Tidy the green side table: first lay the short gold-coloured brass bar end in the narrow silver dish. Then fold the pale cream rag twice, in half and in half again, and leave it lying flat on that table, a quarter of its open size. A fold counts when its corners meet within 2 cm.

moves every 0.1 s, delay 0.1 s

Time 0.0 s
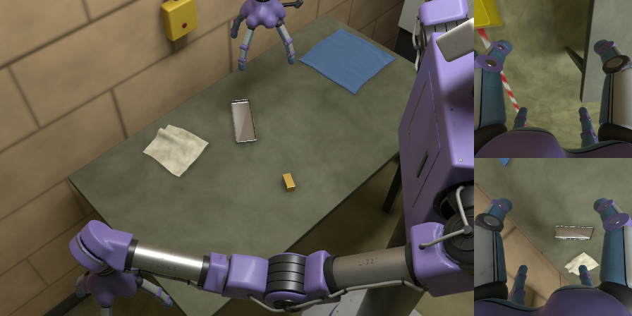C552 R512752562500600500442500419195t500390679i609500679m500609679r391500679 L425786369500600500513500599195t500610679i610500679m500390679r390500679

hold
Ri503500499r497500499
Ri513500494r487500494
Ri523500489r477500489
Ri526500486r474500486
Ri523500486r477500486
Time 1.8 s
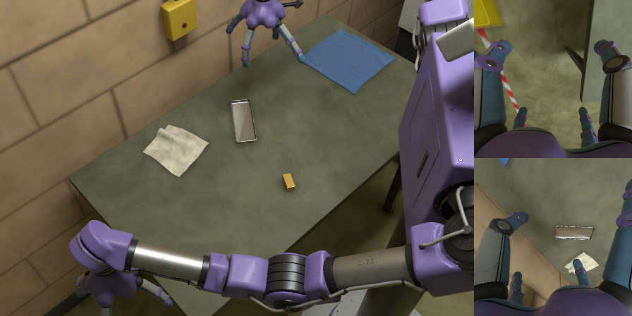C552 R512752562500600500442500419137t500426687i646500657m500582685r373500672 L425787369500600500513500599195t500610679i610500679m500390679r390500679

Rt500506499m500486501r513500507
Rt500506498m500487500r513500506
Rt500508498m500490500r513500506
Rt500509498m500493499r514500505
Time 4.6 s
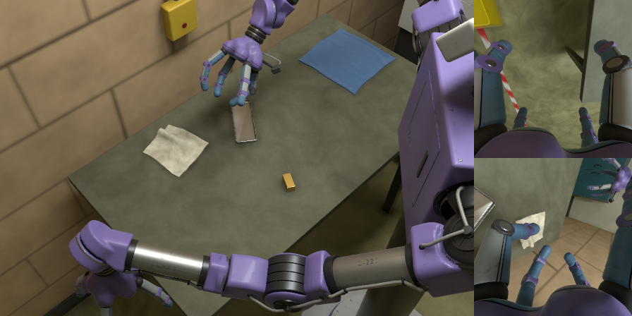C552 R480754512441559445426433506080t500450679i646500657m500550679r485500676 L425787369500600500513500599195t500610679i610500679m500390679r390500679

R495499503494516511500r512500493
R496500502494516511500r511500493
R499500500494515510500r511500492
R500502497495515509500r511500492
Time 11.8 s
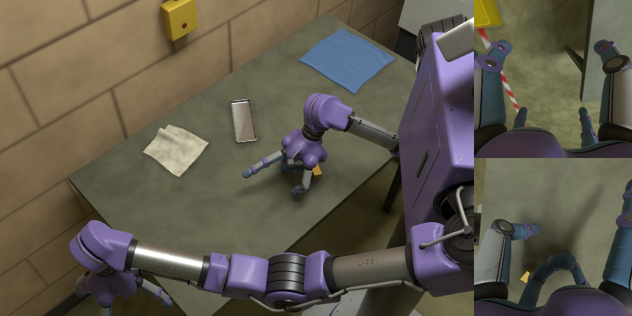C552 R532802469471594484475509596080t500450679i646500657m500550679r526500613 L425787369500600500513500599195t500610679i610500679m500390679r390500679

R506494505501500497500
R513488510503500493500
R519490514505499490500
R523496515505498488500
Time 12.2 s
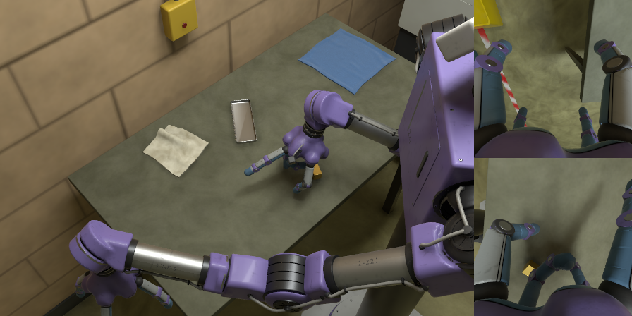C552 R536799471477596486476508597080t500450679i646500657m499550679r526500613 L425786369500600500513500599195t500610679i610500679m500390679r390500679

R525501515505498487500
R524505514505498488500
R522508511505499490500
R520510509504499491500
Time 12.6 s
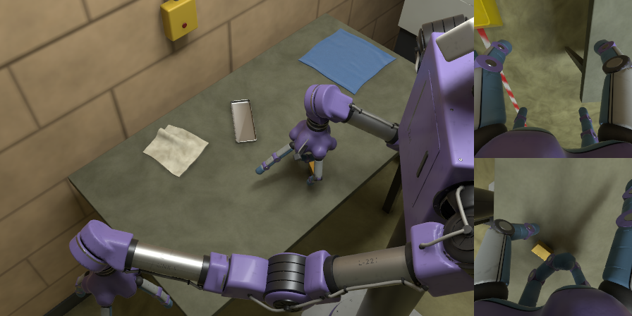C552 R546800477493600493474505596080t500450679i646500657m499550679r526500613 L425787369500600500513500599195t500610679i610500679m500390679r390500679

R515508506
R510506504501500496500
R506504502
R503503500
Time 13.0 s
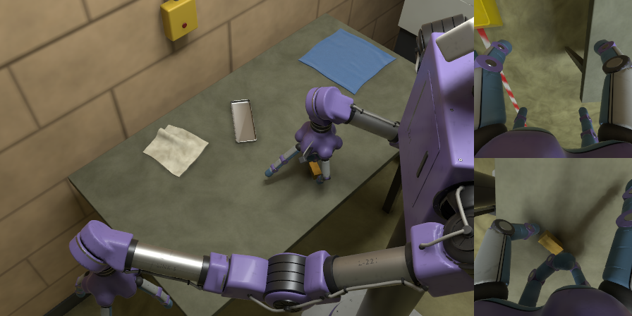C552 R552803480500600496474504597080t500450679i646500657m499550679r526500613 L425786369500600500513500599195t500610679i610500679m500390679r390500679

R502502500
hold
hold
Rt500512500m501494501
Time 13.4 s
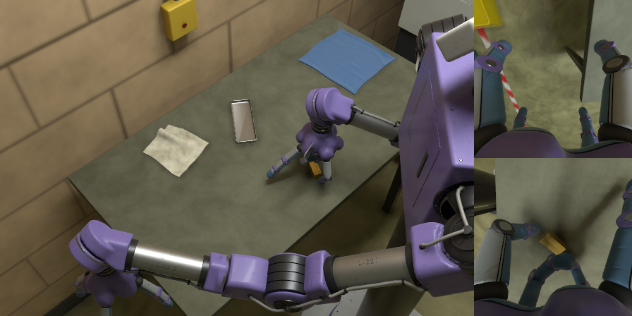C552 R553804480501600496474504597080t500451679i646500657m499550679r526500613 L425787369500600500513500599195t500610679i610500679m500390679r390500679

Rt500508502
Rt500510501
Rt500510501m500494501
Rt500510500m500493500
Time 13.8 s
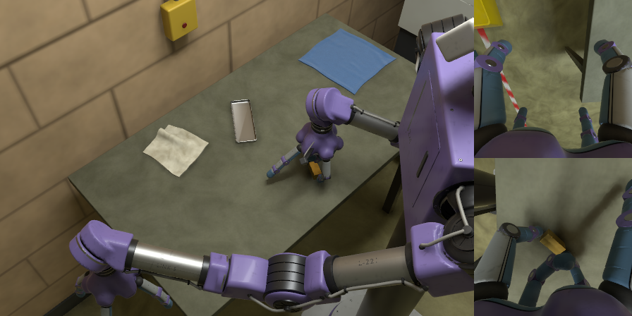C552 R553804480501600496474504597062t500462681i646500657m500544680r526500613 L425787369500600500513500599195t500610679i610500679m500390679r390500679

Rt500510500m500492500
Rt500510500m500491499
Rt500510499m500491498
Rt500510499m499490497
